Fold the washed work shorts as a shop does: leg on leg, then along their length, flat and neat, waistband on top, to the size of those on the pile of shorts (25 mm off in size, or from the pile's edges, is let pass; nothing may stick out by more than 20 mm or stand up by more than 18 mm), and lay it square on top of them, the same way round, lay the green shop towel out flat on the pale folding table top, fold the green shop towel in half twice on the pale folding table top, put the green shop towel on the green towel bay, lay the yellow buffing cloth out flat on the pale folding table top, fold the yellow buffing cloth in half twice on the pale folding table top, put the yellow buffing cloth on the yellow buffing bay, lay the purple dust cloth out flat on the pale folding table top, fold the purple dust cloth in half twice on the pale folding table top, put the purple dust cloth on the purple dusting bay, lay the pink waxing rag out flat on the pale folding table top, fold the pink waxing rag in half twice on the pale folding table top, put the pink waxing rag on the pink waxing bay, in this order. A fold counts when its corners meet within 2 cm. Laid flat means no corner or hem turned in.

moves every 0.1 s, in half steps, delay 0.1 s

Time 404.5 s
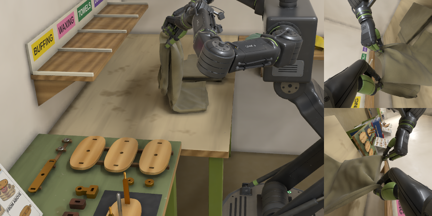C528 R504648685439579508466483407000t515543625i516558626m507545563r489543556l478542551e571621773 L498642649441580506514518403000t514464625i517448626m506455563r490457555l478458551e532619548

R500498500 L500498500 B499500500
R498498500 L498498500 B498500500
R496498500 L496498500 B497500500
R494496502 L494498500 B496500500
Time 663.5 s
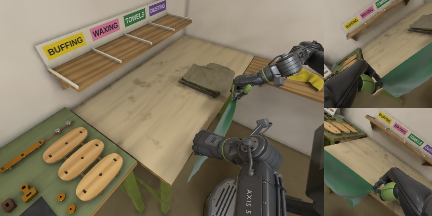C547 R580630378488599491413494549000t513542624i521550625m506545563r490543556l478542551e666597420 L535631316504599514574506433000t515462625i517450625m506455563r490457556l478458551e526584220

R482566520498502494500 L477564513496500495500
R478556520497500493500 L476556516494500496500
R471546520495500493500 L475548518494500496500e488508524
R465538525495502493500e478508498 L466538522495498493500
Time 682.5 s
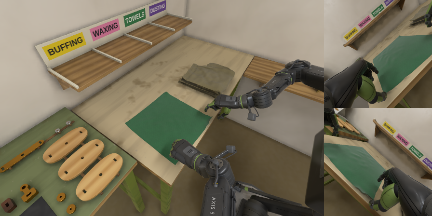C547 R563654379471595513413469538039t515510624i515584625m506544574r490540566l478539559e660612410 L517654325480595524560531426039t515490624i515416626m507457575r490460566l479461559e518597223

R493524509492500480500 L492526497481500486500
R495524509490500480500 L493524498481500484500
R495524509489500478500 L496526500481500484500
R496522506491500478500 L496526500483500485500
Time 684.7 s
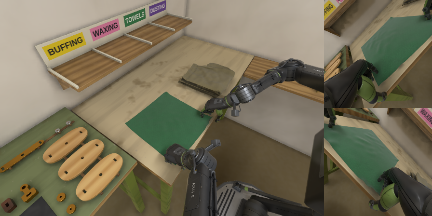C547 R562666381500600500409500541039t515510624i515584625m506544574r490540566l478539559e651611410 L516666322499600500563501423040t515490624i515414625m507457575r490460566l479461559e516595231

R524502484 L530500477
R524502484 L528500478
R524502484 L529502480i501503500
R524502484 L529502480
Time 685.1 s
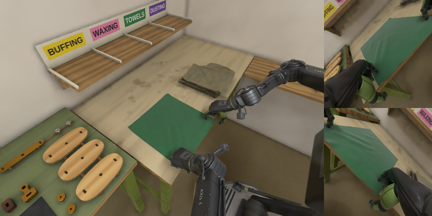C547 R567666378499600501409499541040t515510624i515585625m506544574r490540566l478539559e654612410 L522666318499600501563501423040t515490624i515415625m507457575r490460566l479461559e517596228

R524502484i501497500 L529502480
R524502484 L526500479i500503500
R522502485 L527500481
R515502490i500497500 L517502489
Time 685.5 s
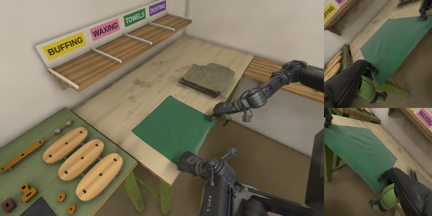C547 R571666375499600501409499541039t515510624i515585625m506544574r490540566l478539559e657612410 L527666314499600501563501423039t515490624i515416625m507457575r490460566l479461559e518597225

L507502495
hold
Ri500497501
hold
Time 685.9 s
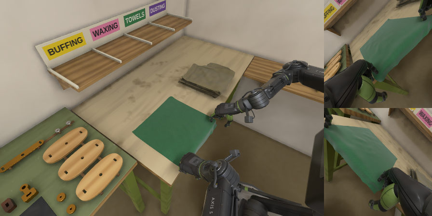C547 R572666374499600501409499540039t515510624i515584625m506544574r490540566l478539559e658613410 L529666313499600501563501423039t515490624i515416625m507457575r490460566l479461559e518597224

R502502499
R502502499
Ri501497500
hold
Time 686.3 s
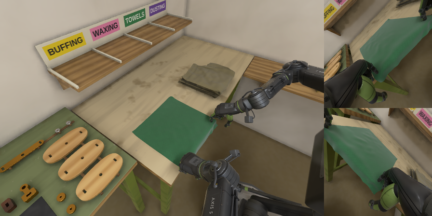C547 R572666374499600501409499540039t515510624i515584626m506544574r490540566l478539559e657613410 L529666313499600501563501423039t515490624i515416625m507457575r490460566l479461559e518597224

hold
hold
Ri500497499
hold
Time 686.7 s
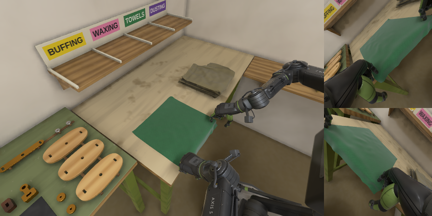C547 R572666374499600501409499541038t515510624i515583626m506544574r490540566l478539559e657613410 L529666313499600501563501423039t515490624i515416625m507457575r490460566l479461559e518597224

Li501503501
Ri500499500
hold
Li501502500
R502500499t500505500i500494500 L501500497t500496500i500504500
R502496499 L501496497i500503500
R502492499 L502492499t500496500i500503500
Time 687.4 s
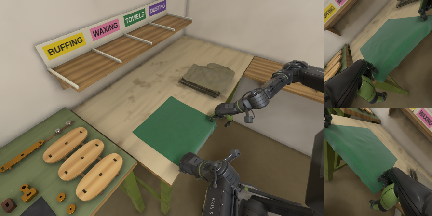C547 R572666374499600501409499540037t515511624i515582625m506544574r490540566l478539559e657613410 L529666313499600501563501423038t515490624i515417626m507457575r490460566l479461559e518597224

R502488499t500504500 L501488502t500496500i500505500
R504488499501498504500t500502500i500498500 L503488501503500503500t500496500
R506494498505496513500t500506500i501493500m500500498r500500498l500500499 L504494499509500507500t500498500m500500499
R506500498506494521500t500501500i500499500m500499500r501500500l501500500 L504502494516500513500t500493499i500507499m500500498r500500498l500500499
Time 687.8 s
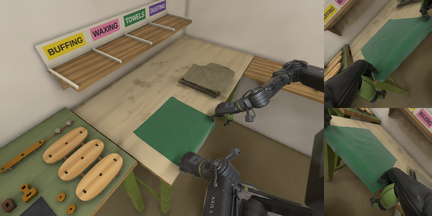C547 R572664374499600501408499540029t515516624i515577625m506544574r490540566l478539559e658612410 L529664313499600501563502423030t515484624i515422626m507457575r490460566l479461559e518597224

R507504497508492525500i500502500m500500501r500500501 L506506493522500517500t500499500i500501499m499500500r500501500l500500501
R507508497508490527500r500500501l500500501 L507508495523500519500m500500501r500500501l500500501
R506510493509490529500 L507508497523500519500i500497500m500500501r500500501
R506510493511490528500 L507508497523500519500
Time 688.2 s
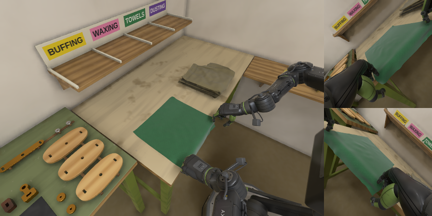C547 R573665374482598506408481534027t515517624i515576625m506543574r490540566l479539559e666614409 L529665313488598515562519424026t515482624i515425625m506457574r490460566l479461560e521601219

R506512498511490528500 L507510497524500518500
R506512498509492529500 L506510498524500518500
R504512499507496529500 L506510498523500519500
R504510499508498531500e528524483 L506510498523500521500e510528498
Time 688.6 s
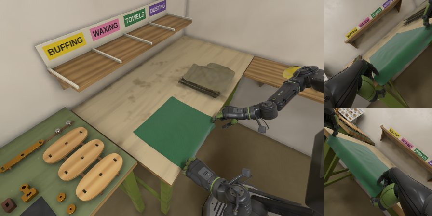C547 R573668373459590512413457525028t515517624i515577625m506544575r490540566l478539560e677620405 L530668313473590533557543430027t515483624i515424625m506457574r490460566l479461560e525609215

R504512500510500530500 L504512499525500520500
R504512499510500530500 L502512499525500520500
R502510499508500531500 L502510499525500520500
R502510499508500531500 L503510501525500520500
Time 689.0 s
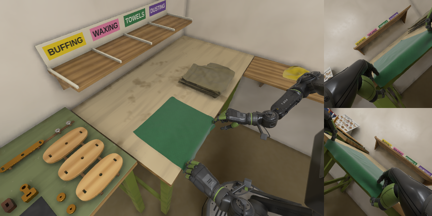C547 R573670373442580516423440522028t515517624i515577625m506544575r490540566l478539560e681624401 L530670313462580547551560438027t515483624i515424625m506457574r490460566l479461560e527614215

R502510499510500530500 L503510501523500521500
R500508500509500529500 L500508500523500519500
R496504501507500523500 L501506502519500516500
R490502502504500516500 L496502506513500510500
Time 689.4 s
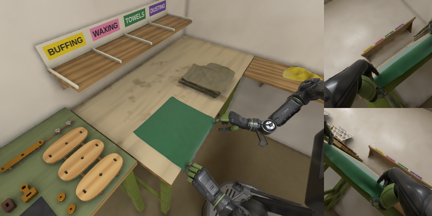C547 R573672373426564521438423517028t515517624i515577625m506544575r490540566l478539560e683630397 L530671314451564560541577451027t515483624i515424625m506457574r490460566l479461560e530621216

R484500504 L489500511
R481500506 L484498515
R477498507 L484498519e491498516
R476498505501500502500 L486498519
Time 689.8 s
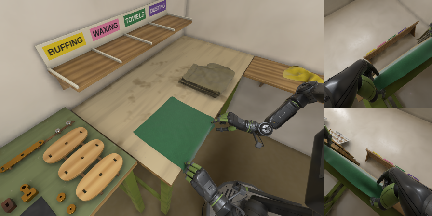C547 R570672374422558522444419516028t515517624i515577625m506544575r490540566l478539560e681633395 L528672316449558563537581455027t515483624i515424625m506457574r490460566l479461560e530623218

R481498506 L490498517
R488500503 L496500510
hold
R500498500 L500498500
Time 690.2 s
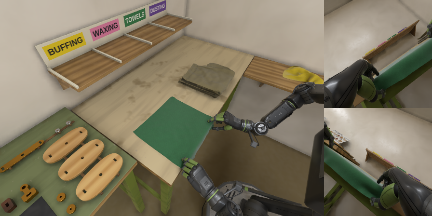C547 R565672375421558522445418516028t515517624i515577625m506544575r490540566l478539560e678634395 L526672320449558563537581455027t515483624i515424625m506457574r490460566l479461560e529623221

hold
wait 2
R507496495 L506494493
R513492490 L513490489
R518488486e509490505 L516488487
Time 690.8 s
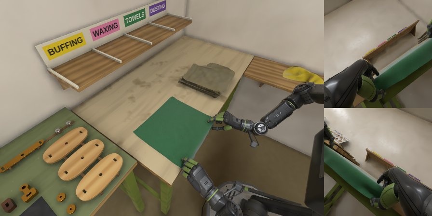C547 R566672375421558522444418516028t515517624i515577625m506544575r490540566l478539560e678634395 L526671320449558563537581455027t515483624i515424625m506457574r490460566l479461560e529623221

R519484488499500498500 L517484489
R512476493497502493500 L512476493495500498500
R504468499495504487500 L504468499490500491500
R492456507494506481500 L493460505484500487500
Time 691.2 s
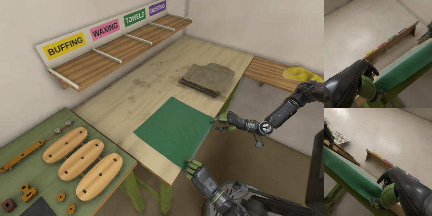C547 R569668373424561522442421518028t515517624i515577625m506544575r490540566l478539560e681631397 L529667317450561561538579453027t515483624i515424625m506457574r490460566l479461560e529620217

R484448513492506475500 L485452510479500485500
R478450515491506471500 L481450516477500481500e477448496
R478460515490508470500 L477456518477500481500
R475472518490506470500 L472470522477500481500
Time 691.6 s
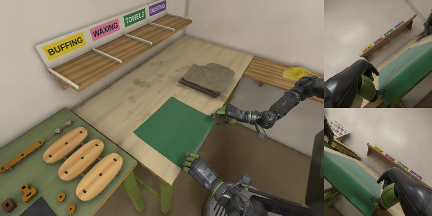C547 R566660375435573522431432524028t515517624i515577625m506544575r490540566l478539560e678626401 L526659319457573553547568443027t515483624i515424625m506457574r490460566l479461560e526613216

R471486520490504470500 L469486525477500481500
R467494526488504470500 L464492529475498480500
R462496530488504470500 L459494531475498480500
R456494535489504472500e439464520 L455498537477498479500
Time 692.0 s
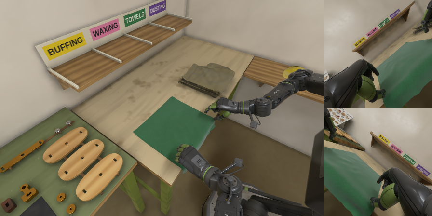C547 R561656380454587517419451531028t515517624i515577625m506544575r490540566l478539560e667621406 L520656324468587538555550433027t515483624i515424625m506457574r490460566l479461560e521605220

R450492537489502472500 L452502541477498479500
R447496540488502470500 L444500544477496479500e476462559
R448500542486502471500 L442500543477496479500
R447498540486502471500 L443498542477498479500
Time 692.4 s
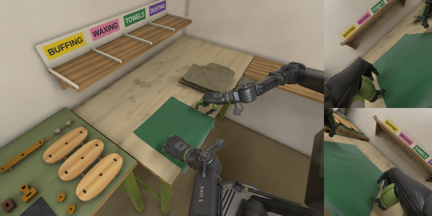C547 R549657389477597509410476537028t515517624i515577625m506544575r490540566l478539560e650612409 L507657334484597519563525427027t515483624i515424625m506457574r490460566l479461560e515596235

R450498537489504472500 L450498541477498479500
R457498532489504472500 L455498539477496481500
R462500530490502474500 L461500537477496481500
R467504526493500481500 L466506533484498487500e499484563
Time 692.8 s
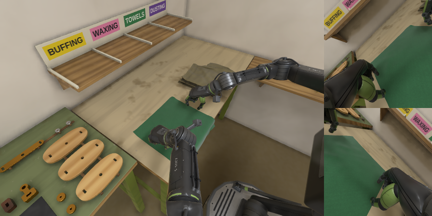C547 R540657396496600501408496540028t515517624i515577625m506544575r490540566l478539560e639608408 L498657341497600504567505426027t515483624i515424625m506457574r490460566l479461560e514592246

R471512524496500489500e458494486 L471510529491500493500
R480520521497502493500 L477516524494500496500
R483520517499500496500 L480518521496500495500
R490522513499500496500 L486522514497500497500
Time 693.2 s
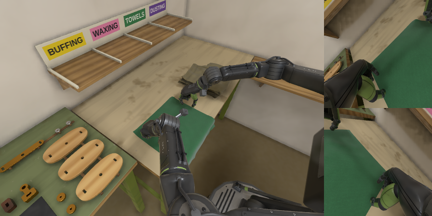C547 R534660402508600496409509540028t515517624i515577625m506544575r490540566l478539560e628607405 L491660348505600494567492426027t515483624i515424625m506457574r490460566l479461560e514591260

R493514509 L491516510497500499500
R497506503499500498500 L495508504
R500500500 L500500500
hold
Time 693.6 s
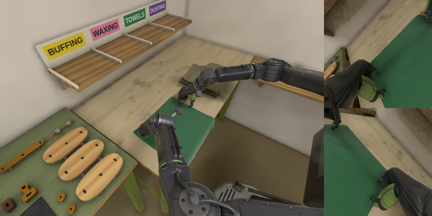C547 R532664404510599496409511540028t515517624i515577625m506544575r490540566l478539560e626607404 L488664350507599492567490426027t515483624i515424625m506457574r490460566l479461560e515592262

hold
hold
L502500499
R502500499
R502502499 L502500499
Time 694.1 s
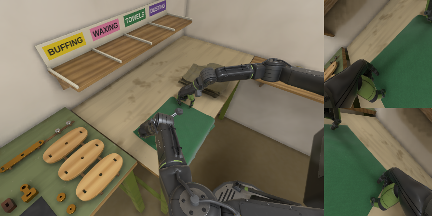C547 R532663404510599496409511540028t515517624i515577625m506544575r490540566l478539560e626607404 L489664350506600492567490426027t515483624i515424625m506457574r490460566l479461560e515592262

L502500499
R504500499 L503502497
R504500499
R502502499 L501500497
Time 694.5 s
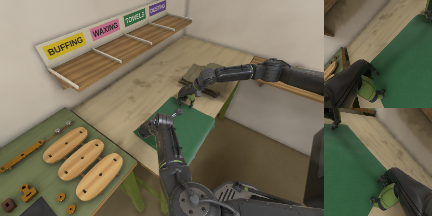C547 R532664404510599496409511540028t515517624i515577625m506544575r490540566l478539560e626608404 L489665350506600492567490426027t515483624i515424625m506457574r490460566l479461560e515593262

L500500500
R496500501 L499502503
R491500506 L495500504
R488500509 L493500505
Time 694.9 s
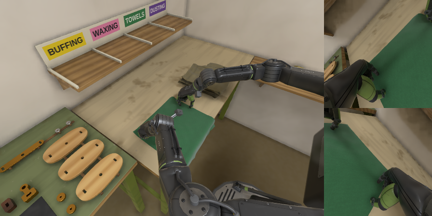C547 R532665404510599496409511540028t515517624i515577625m506544575r490540566l478539560e626608403 L488665350506600492567490426027t515483624i515424625m506457574r490460566l479461560e515593263

R487500510 L491502506
R487502510i500500501 L492500507
R488502509 L493502505i499497501
Ri499502501
